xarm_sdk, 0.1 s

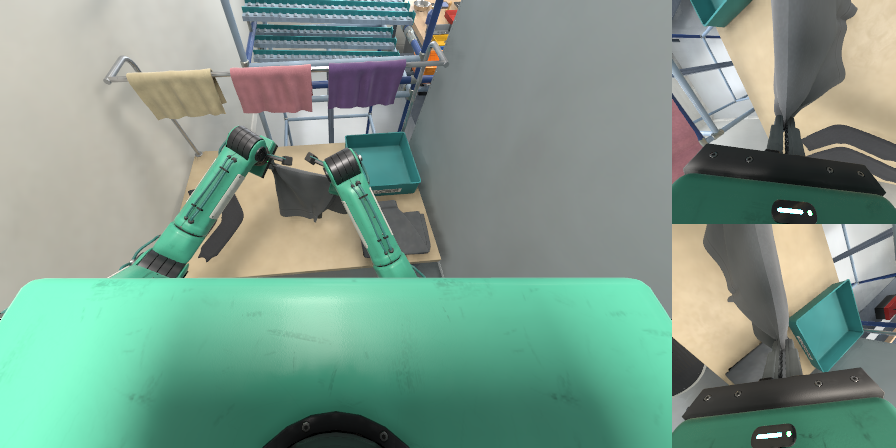R 585 -16 314, 49 -1 -87, 84 -26 47, 6. L 658 224 313, 49 0 -87, -79 42 -44, 4. Base. Head 0 62. Camera 120 2 900, 47 0 -88, 0 -100 0
right.set_servo_cartesian([585.2, -15.7, 313.9, 151.6, -6.9, 76.5])
right.set_gripper_position(45)
left.set_servo_cartesian([658.1, 223.7, 313.2, -153.2, 11.7, -112.2])
left.set_gripper_position(32)
base.move(0.0, 0.0, 0.0)
head.move(0.0, 62.0)

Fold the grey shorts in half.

right.set_servo_cartesian([573.8, -19.6, 313.9, 152.6, -6.1, 78.9])
right.set_gripper_position(33)
left.set_servo_cartesian([634.7, 221.8, 312.8, -153.4, 10.5, -109.2])
left.set_gripper_position(46)
base.move(-0.1, -0.1, 0.0)
head.move(-0.1, 62.0)
